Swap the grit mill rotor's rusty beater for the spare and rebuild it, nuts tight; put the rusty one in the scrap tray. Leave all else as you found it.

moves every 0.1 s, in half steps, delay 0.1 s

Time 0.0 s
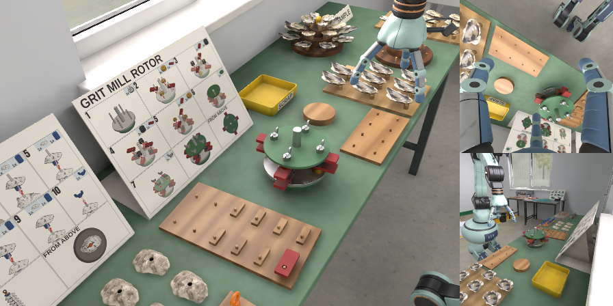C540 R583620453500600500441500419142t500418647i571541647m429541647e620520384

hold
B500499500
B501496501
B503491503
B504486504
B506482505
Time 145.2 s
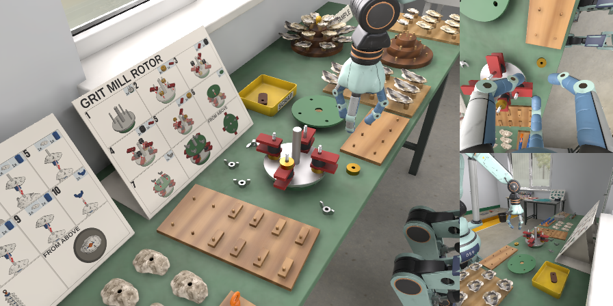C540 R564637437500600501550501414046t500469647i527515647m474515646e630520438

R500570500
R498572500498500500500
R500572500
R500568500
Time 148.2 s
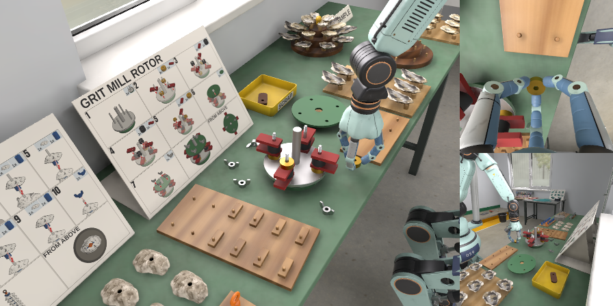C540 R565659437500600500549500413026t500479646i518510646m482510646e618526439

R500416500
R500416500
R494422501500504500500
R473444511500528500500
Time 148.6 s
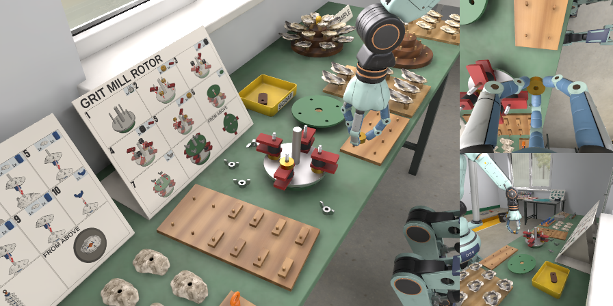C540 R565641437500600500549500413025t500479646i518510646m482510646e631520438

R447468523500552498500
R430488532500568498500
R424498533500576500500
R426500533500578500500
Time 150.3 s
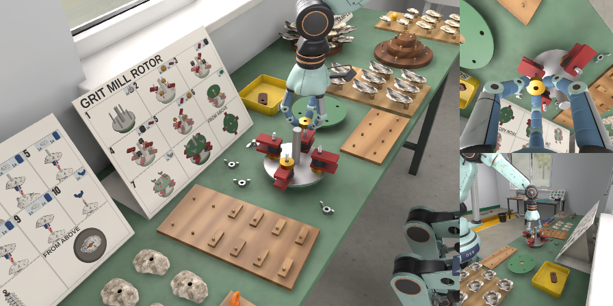C540 R536643449500600500452500412025t500479646i518510646m482510646e608532442

R500510500
hold
R500502500
hold
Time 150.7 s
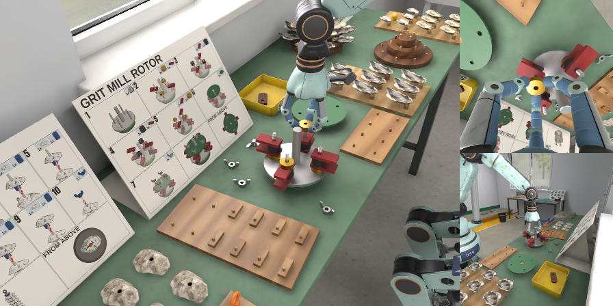C540 R536645449500600500452500412025t500479646i518510646m482510646e607532442

hold
hold
R503504504492500503500
R503510506487500506500
R503516504491500506500
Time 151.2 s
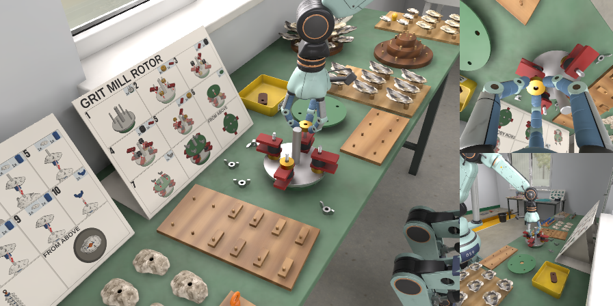C540 R536646449498600495452495413025t500479646i518510646m482511646e608532443

R502520502
R500522498504500497500t500509496i489493495m511491494
R497520494509500494500
R497516494509500494500
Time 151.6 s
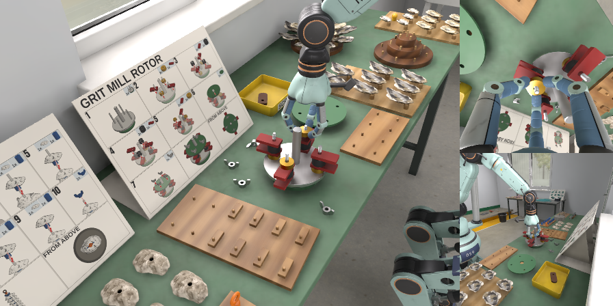C540 R536650449499600497452497412025t500479646i518510646m482510646e605534443

R500512498508500497500
R500506498
hold
R500500500
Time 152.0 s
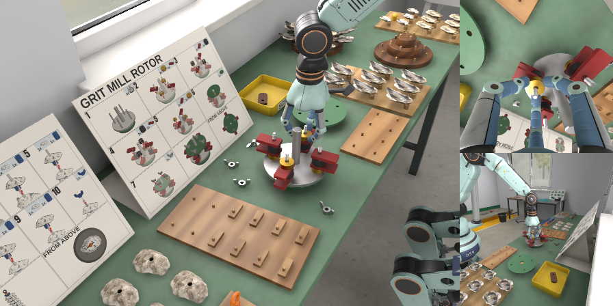C540 R536652449500600500452500412025t500479646i518510646m482510646e604535442

hold
Rt500508497i492495497m509495496
Rt500503499i497498499m503498499
Rt500499500i501500500m499500500
Rt500497500i502501500m497501500
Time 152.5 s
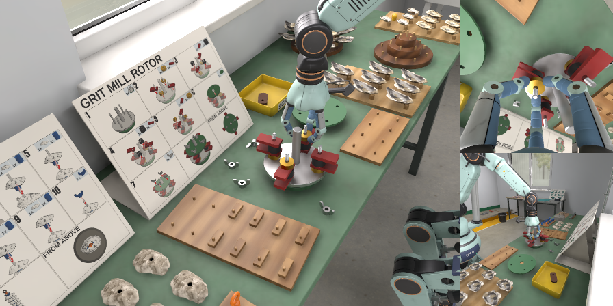C540 R536652449500600500452500412027t500478646i519510646m481510646e604535442

Rt500495500i504502500m496502500
Rt500491500i508505500m492505500
Rm494504500
Rt500496500i505503500
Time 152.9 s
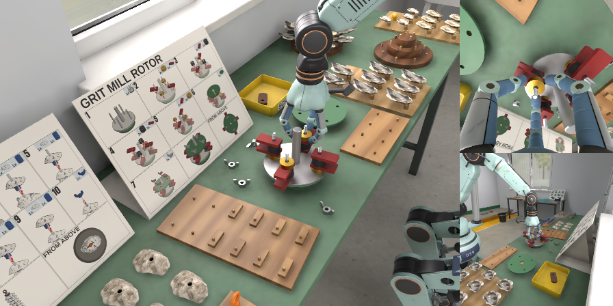C540 R536652449500600500452500412044t500469646i526515646m474514646e604535442

Rt500499500
hold
R500498500
R500480500
R498460500
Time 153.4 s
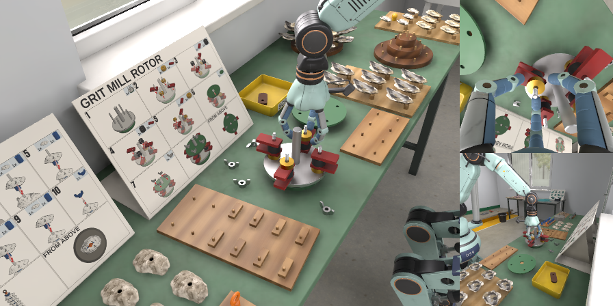C540 R536650449500600500452500412046t500469647i527515646m473515646e605534442

R498446500
R500446500
R500464500
hold
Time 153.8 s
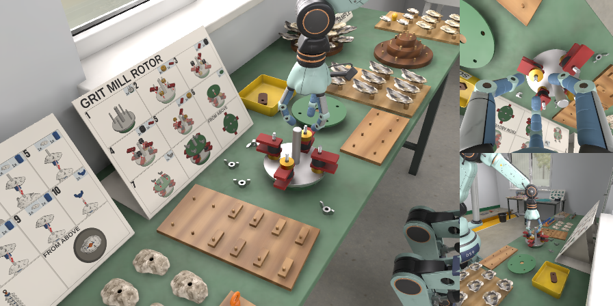C540 R536640449500600500452500412046t500469647i527515646m473515646e609531441

hold
hold
R503482504t500494500i506503500m494504500
R506464511t500482500i516509500m484510500
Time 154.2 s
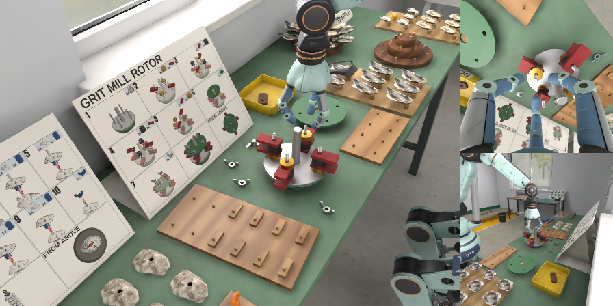C540 R536638449500600500452500412047t500468647i528516646m472515646e610530441

R514464538500502500500t500471500i525515500m475515500
R523474565t500464500i532519500m468518500
R530486584500504500500t500462498i531518499m469518499
R535496589t500464492i534520491m466520491
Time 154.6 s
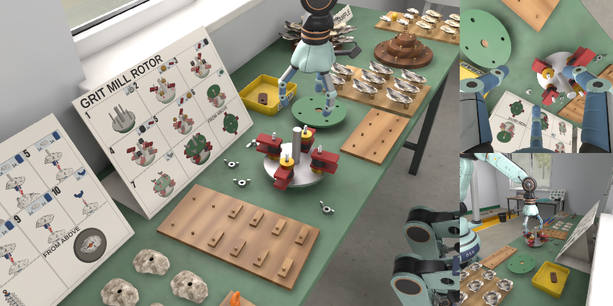C540 R542633464500600500450500414134t500423647i564537647m436537647e615528444

R535502591500504498500t500475491m476514490
R535508591t500486493
R532528584502504500500
R529548574i502501498
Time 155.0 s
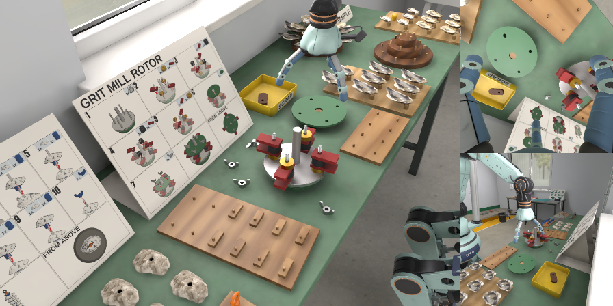C540 R548635481500600499448499415142t500404639i582548639m417548638e617528450

R524566561502502500500t500498499
R521578551t500500499
R515578540500502500500t500501500
R511568533
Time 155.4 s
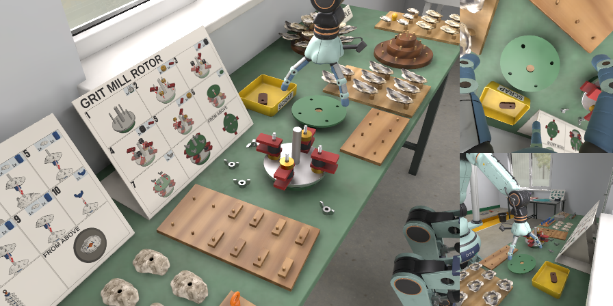C540 R553651492500600499447499415142t500404638i583548638m417548638e611534458

R507550519
R503534508
hold
R500506500
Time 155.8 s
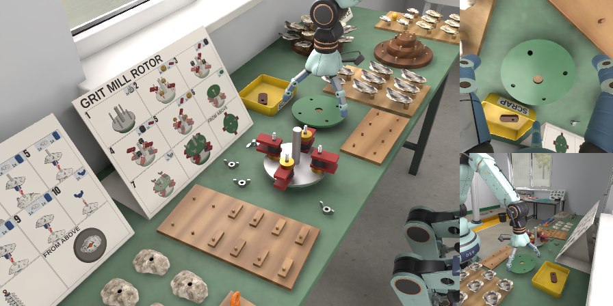C540 R554659495500600499447500415142t500404638i583548638m417548638e608538461

hold
hold
hold
R500514498
R498530498
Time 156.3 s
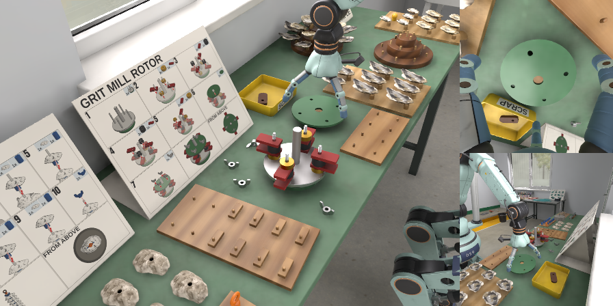C540 R554659495500600500447500415142t500404638i583548638m417548638e608538461

R498538498
R498538500
R500534500
R500526500
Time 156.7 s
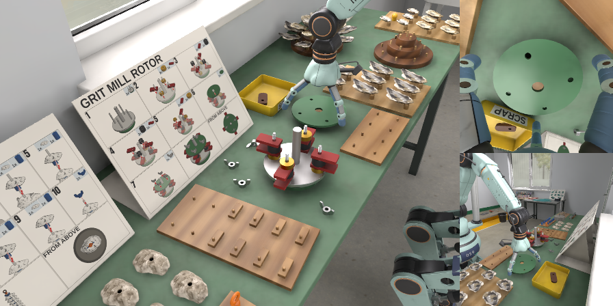C540 R553668495500600500447500415142t500404638i583548638m417548638e604542463

R500514500
hold
R500500500
hold
Rt500506504i495497504m505497504
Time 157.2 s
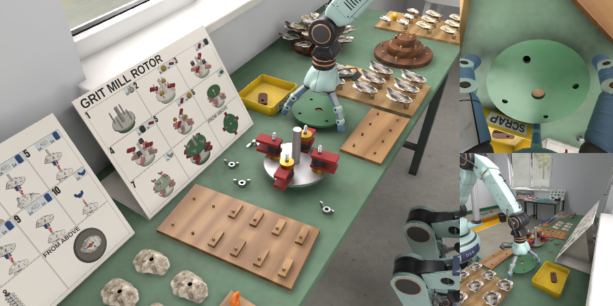C540 R553670495500600500447500415142t500404638i583548638m417548638e603543464

Rt500512508i490494508m510494508
Rt500512508m510494508
Rt500510505i490494506m511494506
Rt500509502i492496502m512493503
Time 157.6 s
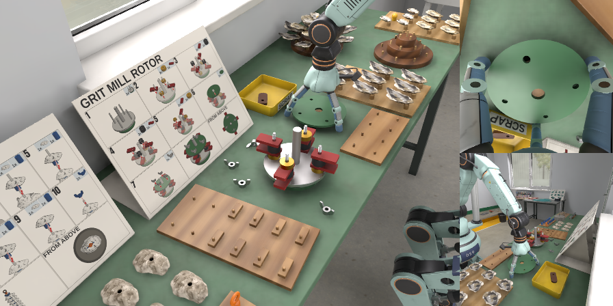C540 R553670494500600500447500415142t500418646i575543644m425543644e603543463

Rt500507501i499500500m501499500
Rt500499499i499500501m500500501
Rt500504502i482490507m516491507
Rt500517505i463479509m536480509
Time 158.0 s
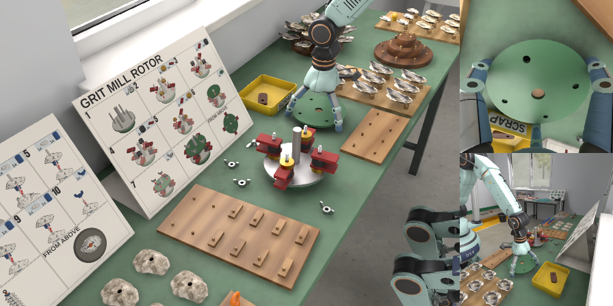C540 R553670495500600500447500415142t500419646i575543644m425543644e603543463

Rt500529505i452472506m549472506
Rt500530504m547475505
Rt500530505i455476505
hold
Rt500528505m544476505
R500502500t500529505
hold
R500500500
R500494500
R500486500
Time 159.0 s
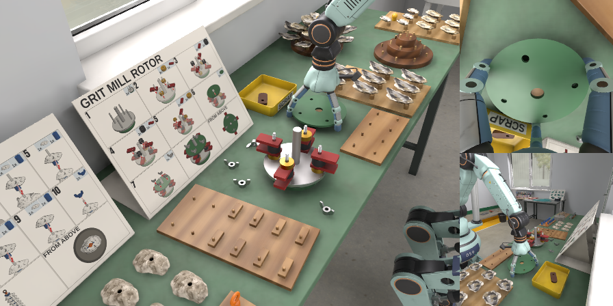C540 R553670494500600500447500415142t500421646i571540645m429540646e603543463

R500476500
R500464500
R500446500
R497422496
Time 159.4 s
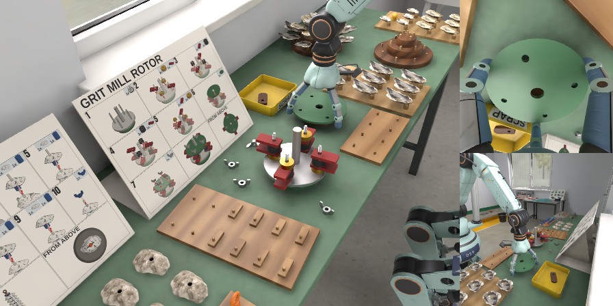C540 R553663494500600500447500415142t500420646i571540645m429540646e606540462

R494406487500504500500
R489404473500510500500
R483406460500516500500
R477410447500520500500
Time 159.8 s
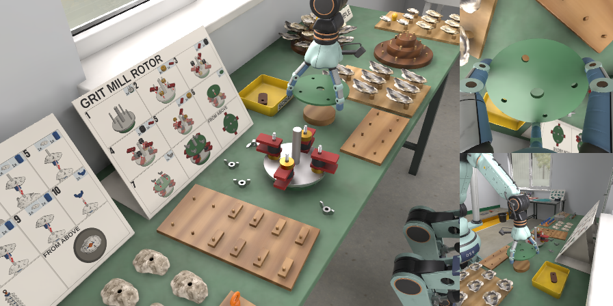C540 R552646491500600500442500418142t500420646i571540645m429540646e614531455

R472424432500524500500
R468446418500528498500
R462468407500532498500t500530505i456476505m543475505
R459486401498536500500
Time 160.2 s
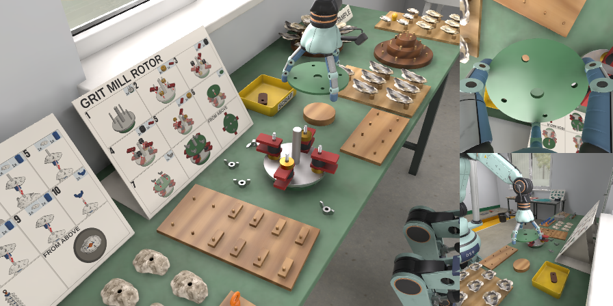C540 R544632472501600501425501434142t500420646i571540645m429540646e616528447

R461496401498536500500
R461496401498534500500
R461496401498534502500
R462498403498534502500
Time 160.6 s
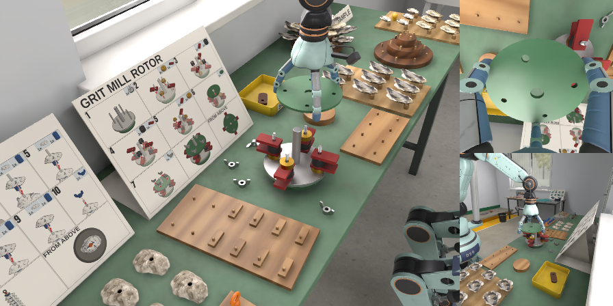C540 R536632451500600500410501456142t500420646i571540645m429540646e612529442

R468510418498530500500
R475522437498524500500
R486528464
R496526487500504502500
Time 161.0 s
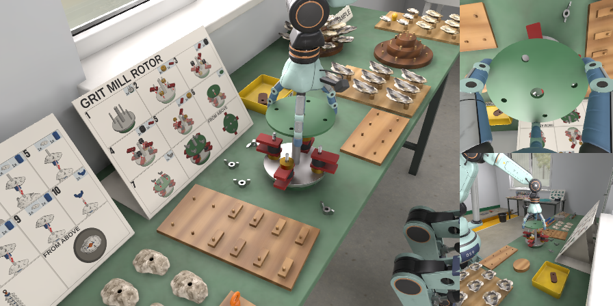C540 R530637437501600500404501472142t500420646i571540645m429540646e606533437

R500514500
R500502500t500531505i457475505m542476505
hold
hold
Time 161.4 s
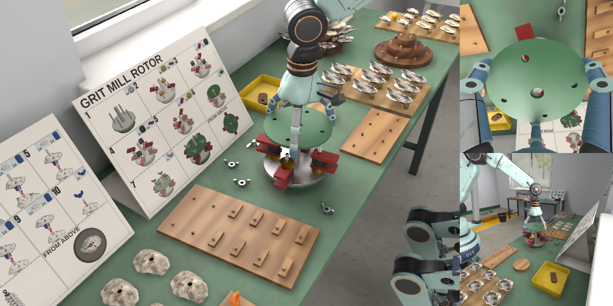C540 R530639436500600500404500473142t500420646i571540645m429540646e605533437

hold
R500498500
R500500500
R500502500
R502502500
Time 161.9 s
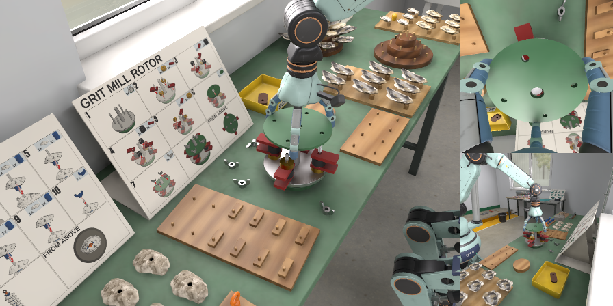C540 R530641436500600500404500472142t500420646i571540645m429540646e605534437

R502502500
R500502500
R500502500
hold
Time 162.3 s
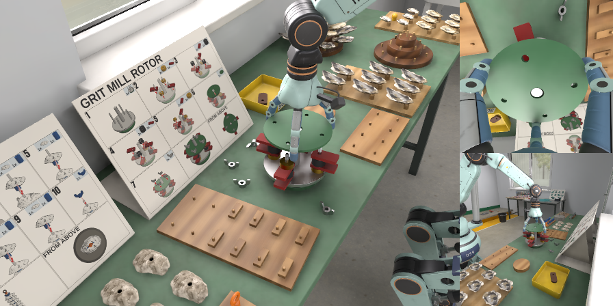C540 R530642437500600500404500472142t500420646i571540645m429540646e604534437

hold
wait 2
R500510500
R500524500t500532505i458476505m541475505
R502528500
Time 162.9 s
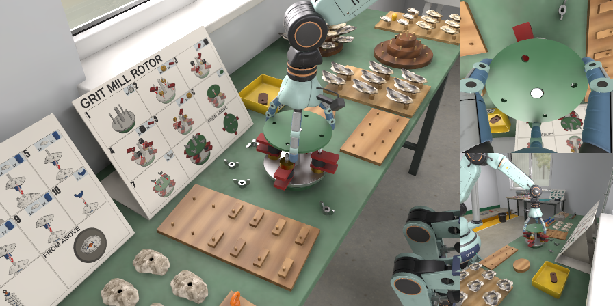C540 R530644437500600500404500472142t500420646i571540645m429540646e603535437

R502520500
R502514500
R500508500
R500502500
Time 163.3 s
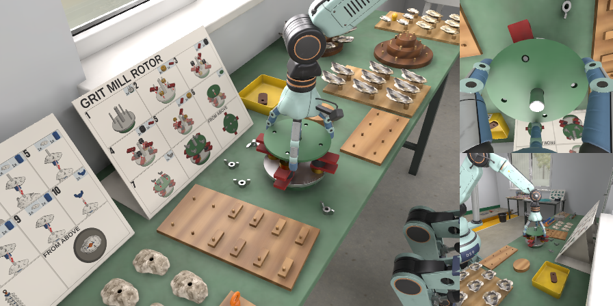C540 R530649437500600500404500472142t500420646i571540645m429540645e601537438

hold
hold
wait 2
R502500500500502500500
R502506502
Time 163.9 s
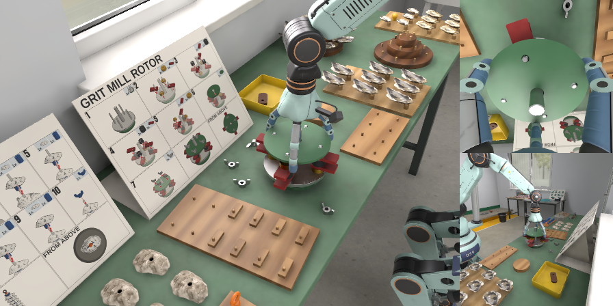C540 R530650437500600500404500473142t500420646i571540645m429540645e601537438

R503506504
R501504504
R502502498
R503500493
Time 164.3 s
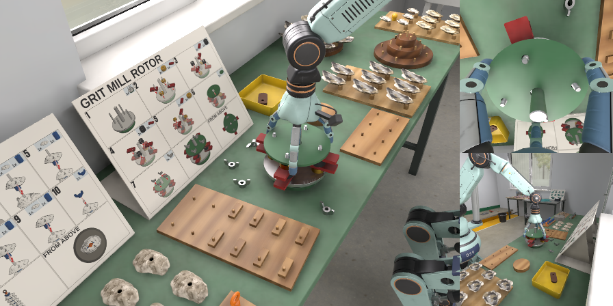C540 R530652437500600501404500473142t500420646i571540645m429540645e600538438

R499500494t500533505i460475506
R498500498
R502498502
R506500501
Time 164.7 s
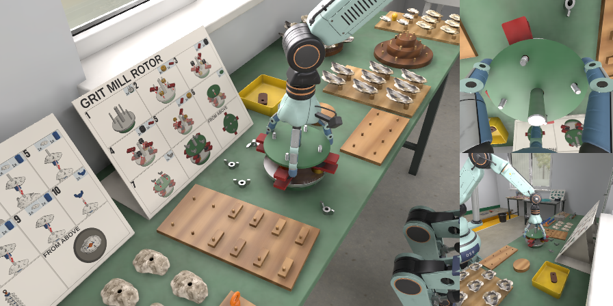C540 R530653437500600500404500473142t500421646i571540645m429540645e600538438

R504500501
R502500500
R500500498
Rt500535504i454473501m546472501
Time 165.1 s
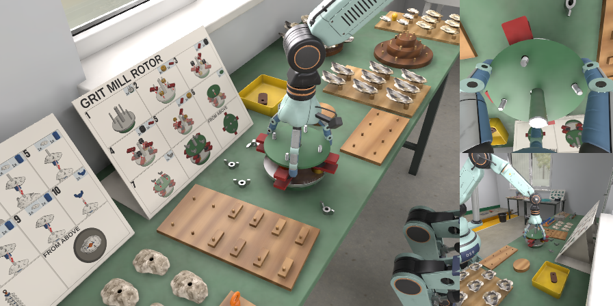C540 R530653437500600500404500473139t500424647i568538647m431538646e599538438

R500502500500500500500t500535503i451473499m550473500
hold
hold
hold
R500496500
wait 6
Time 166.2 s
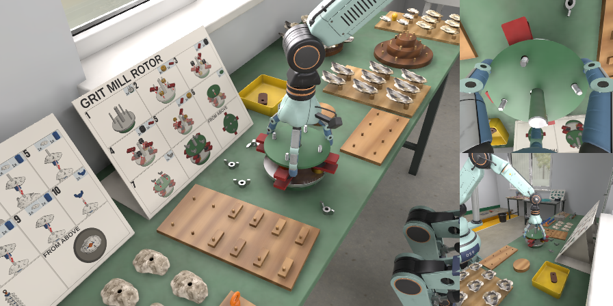C540 R530653437500600500404500473142t500421646i570539645m429540645e599538438

hold
R500500500t500526505i464480505m536479506
R502502500t500508502i490494504m511494504
R502502498t500499501i500500501m499500501
Rt500497500i502501501m498501501
Rt500496499i503502500m498501500
Rt500485492i511507493m491506494
Rt500484490i511508492m492506493
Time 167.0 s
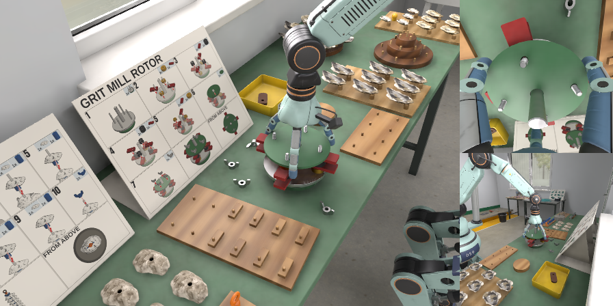C540 R530654436500600500404500473142t500414644i576542644m423544643e599538438

R500502500t500491494i508506494
Rt500500499i502502498m499501498
Rt500503502i498499501m501499501
Rm502499502
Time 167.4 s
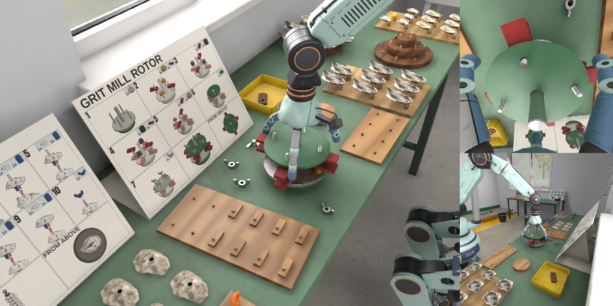C540 R530654436500600500404500473142t500405638i583548639m417548638e599538438

hold
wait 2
R500496500
R500482500
R500464500
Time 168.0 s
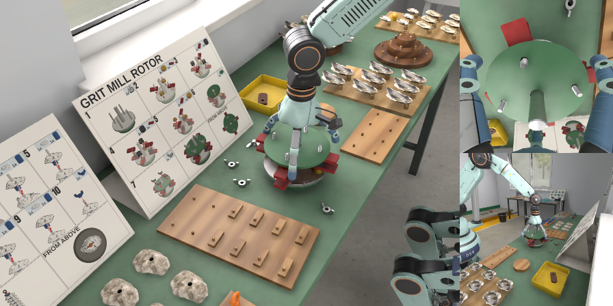C540 R530652436500600500404500473142t500406639i581547639m418547639e600538438

R500444500
R500434500
R500436500
R500450500
